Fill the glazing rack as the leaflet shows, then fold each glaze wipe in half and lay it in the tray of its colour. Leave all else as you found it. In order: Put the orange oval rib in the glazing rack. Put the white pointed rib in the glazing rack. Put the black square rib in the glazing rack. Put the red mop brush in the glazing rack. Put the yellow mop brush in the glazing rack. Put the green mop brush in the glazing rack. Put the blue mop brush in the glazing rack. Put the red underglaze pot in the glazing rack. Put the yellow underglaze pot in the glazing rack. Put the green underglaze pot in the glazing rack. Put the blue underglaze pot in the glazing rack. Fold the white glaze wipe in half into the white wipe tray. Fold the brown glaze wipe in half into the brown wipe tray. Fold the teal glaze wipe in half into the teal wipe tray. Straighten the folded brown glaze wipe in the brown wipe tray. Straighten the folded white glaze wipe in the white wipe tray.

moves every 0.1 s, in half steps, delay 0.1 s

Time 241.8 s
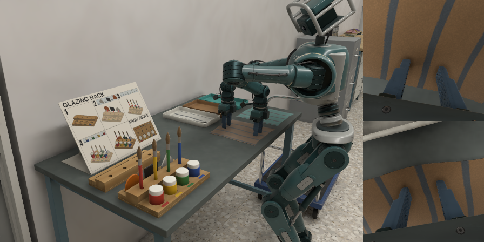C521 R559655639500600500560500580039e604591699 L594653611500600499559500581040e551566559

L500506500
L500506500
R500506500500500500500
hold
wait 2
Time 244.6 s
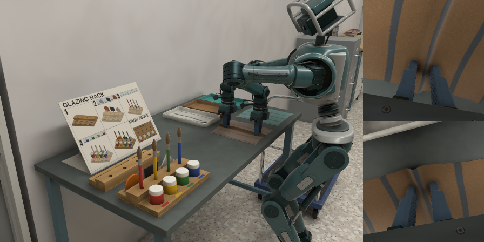C521 R559655639499600501560500580020e604591698 L594654611500600500560500580020e551566559

hold
R500506502500500498494 L500506500500500500495
hold
hold
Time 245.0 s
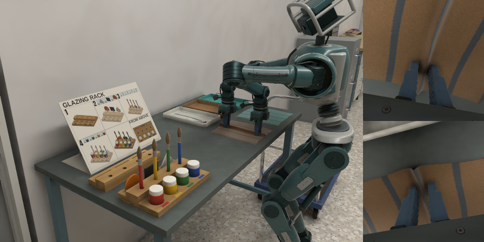C521 R559655639500600501560499580015e604591698 L594654611500600500560500580016e551567559

L500504498
R500506500500500500496 L500504498500500500495
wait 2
L498506500
R500508500500500500496 L498506500500500500496
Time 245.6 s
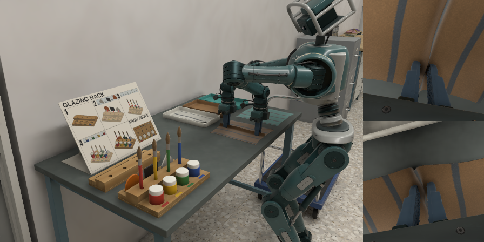C521 R559655639499600501560500580012e604591698 L594654611500600500560500580012e551566559

hold
R500506502
L500504498
R500506500500500498497 L500504498500500500497
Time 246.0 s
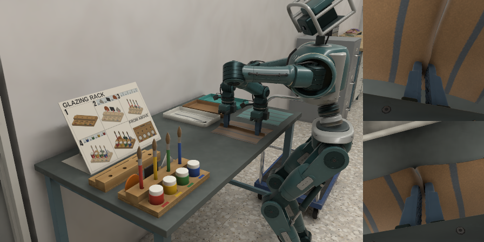C521 R559655639499600501560500580007e604591699 L594654611500600500560500580007e551566559

hold
R500506502500500500504 L500506500500500500504
hold
R500506502500500500495 L500506500500500500495
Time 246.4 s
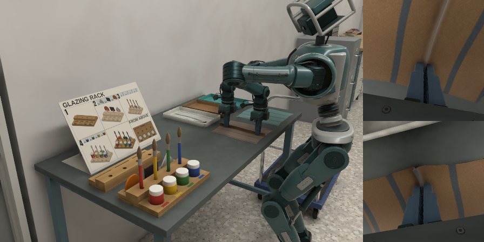C521 R559655639499600501560500580003e604591699 L594654611500600500560500580003e551566559

L500504500
R500508502
hold
R500506502 L500506500
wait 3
R500500500 L500498500
R500492500 L500490500
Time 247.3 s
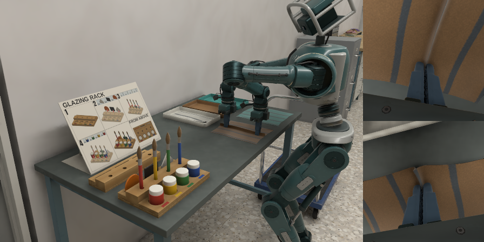C521 R559654639499600501560500580002e604591699 L594654611500600500560500580002e551566559

R500480500 L500480500
R500468500 L500468500
R500460500 L500460502
R498456500 L500456502
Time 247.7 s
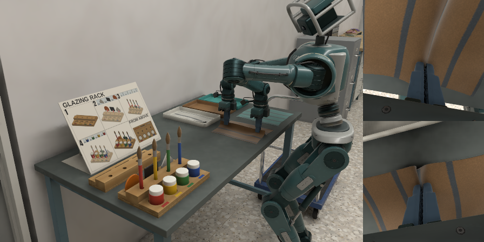C521 R559650639499600501560500580002e604589699 L594649611500600500560500580002e551564558

R498454500 L500454502
R498456500 L498454502
R496454503 L498454502
R497456505 L499456504
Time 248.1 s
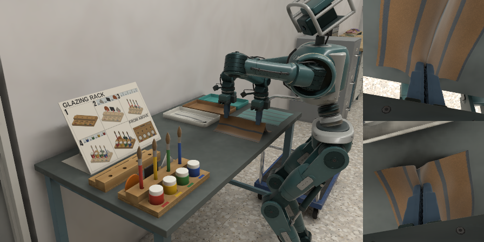C521 R559640639499600501560500580002e603585700 L594639612500600500560500580002e552557556

R495456507 L497456507
R493454507 L495456507
R491454508 L493456509
R491454508 L491456510
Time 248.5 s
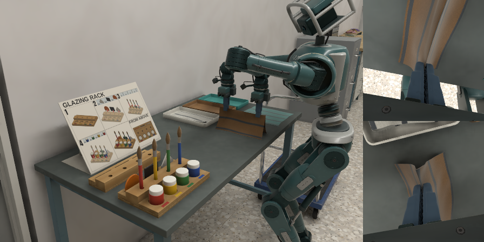C521 R558631640499600500560500580002e602580700 L593630613500600500560500580002e553552554

R491458510 L492458512e509472494
R492458512e499472504 L492460514e508474499
R491462520 L491462520502500498500e507480503
R488468526500500502500 L488468526
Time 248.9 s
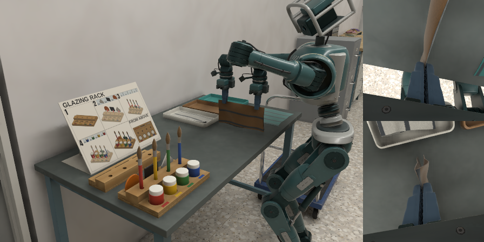C521 R556621642499600501560500580002e602575701 L592621616500600500560500580002e555546552

R488480535500500502500 L486480535504500497500
R487490541501500504500 L487490541506500497500
R485496543501500504500 L487496543508500497500
R487498543503500506500 L485498543508498497500
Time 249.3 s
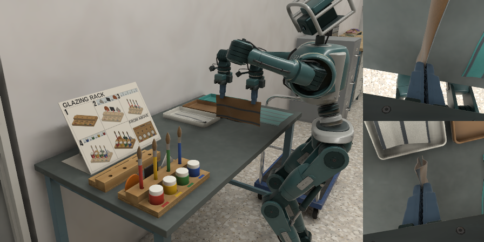C521 R553618650497600501560501580002e604572704 L589617623502600503560496580002e555545555

R485498545 L485498543508500497500
R485498545501500504500 L487498545508500497500
R483498545501500504500 L487498545508500497500
R485500543501500506500 L489498542508500497500
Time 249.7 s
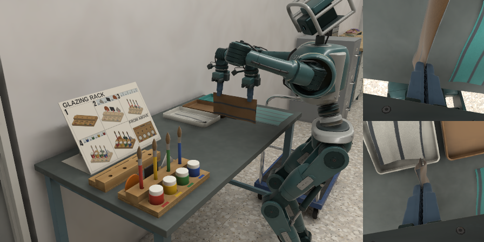C521 R550617660494600502560502580002e608572710 L586616633505599509559490580002e554548560

R487500543501500506500 L487500543508500497500
R487498545501500506500 L485500545508500497500e499506520
R485498545 L487500543508500497500e501504520
R485500545501500504500 L489500540508498497500
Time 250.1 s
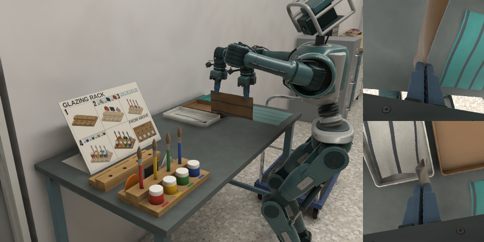C521 R547617670491600503559503580002e611572714 L583616642508599514559484579002e554550565

R487500545501500506500 L489500542508500497500
R487500545503502506500 L487500545508500497500
R485500545503502506500 L489498544508500497500
R485500545 L489498544508500497500
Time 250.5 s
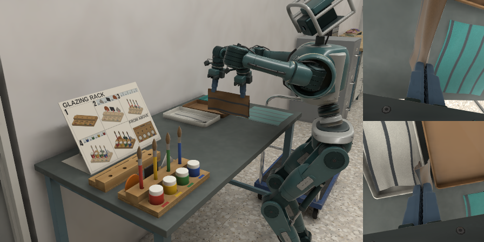C521 R544617679487599504560505580002e614572717 L580616652510598519558479578002e554552569

R487498545501500504500 L489500544507500495500
R489498544501500506500e515494516 L487500545507500495500
R489500544501500506500e515494516 L489500544508500497500
R489502542503500506500 L491500544508500497500
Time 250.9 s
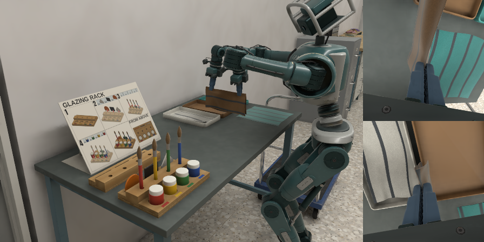C521 R542617687485599504560506580002e616572720 L578616660513596523558474577002e554555573

R491504544 L491502544506500497500e505510528
R489500544501500506500 L489502542505498495500e505506528
R489500544501500506500 L489502542505500495500
R489500544501500506500 L489502544508500497500
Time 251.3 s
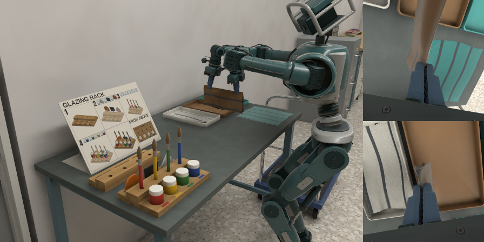C521 R540617696481598505560507580002e619571722 L576616669516595527556469577002e555557579

R489500544503500504500 L490502546508500497500
R492502546503502504500 L492502546508500497500
R491502544503502506500 L492502546505500495500
R491502544501500506500 L492504546505500495500
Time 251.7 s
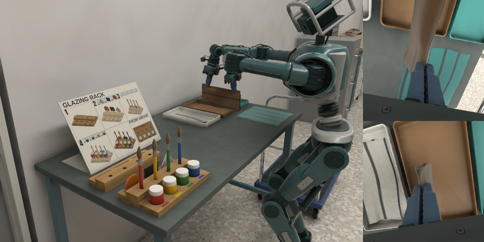C521 R538617707478597507560508580002e621572725 L573617680519593532556463575002e557562587

R493502544501500506500 L492504546505500495500
R494504546503500506500 L492504546508500497500
R493504544 L491502544508500497500
R492504546503500504500 L491502544505500495500
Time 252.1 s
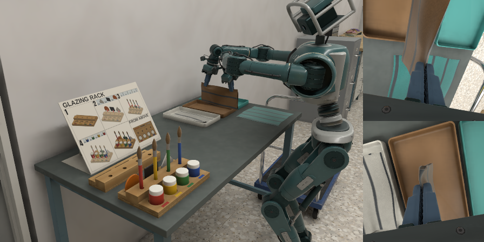C521 R537618715475596508559508580002e623572726 L572617688521591535555459573002e560565593

R492504546501502506500 L491502544505500495500e521508537
R491504544501502506500 L494502546506500497500
R492504546503500504500 L496500545506500497500
R491504544503500504500 L497502543505500495500
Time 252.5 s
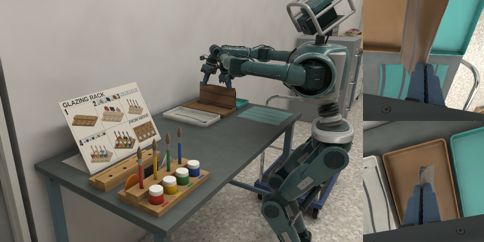C521 R535619725472596509560510580002e625573727 L570618698524589538554455572002e564567601

R493502542503500506500 L495502539505498495500
R496500537 L496502535506500497500
R496500527 L496500527
R497502519500500502500 L497500519504500497500
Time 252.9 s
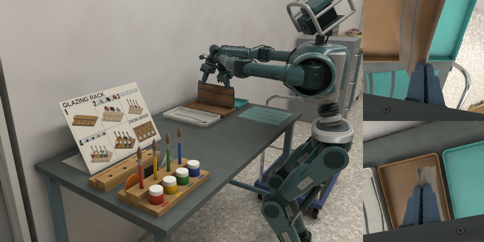C521 R534619733470595511559510580002e625574728 L569618706527587541552451570002e570570608

hold
R499500504
hold
hold
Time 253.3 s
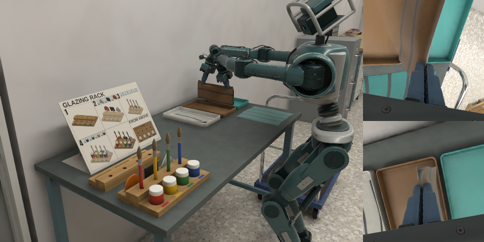C521 R533619735469594511559510580002e625574728 L569618707528586542551450569002e572571611

hold
hold
hold
hold
